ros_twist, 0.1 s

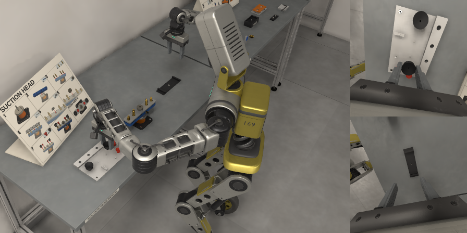R 341 -298 1053, 0 0 -100, 93 -37 0, 60. L 491 243 915, 0 0 -100, 93 -36 0, 34. Base. Camera 3 1228 2118, 15 -71 -69, -97 -25 5

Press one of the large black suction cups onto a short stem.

right_twist: {linear: {x: 0.000, y: 0.000, z: 0.000}, angular: {x: 0.00, y: 0.00, z: 0.00}}
right_gripper: {position: 0.060}
left_twist: {linear: {x: -0.049, y: -0.167, z: 0.124}, angular: {x: 0.00, y: 0.00, z: 0.00}}
left_gripper: {position: 0.025}
cmd_vel: {linear: {x: 0.000, y: 0.000}, angular: {z: 0.00}}
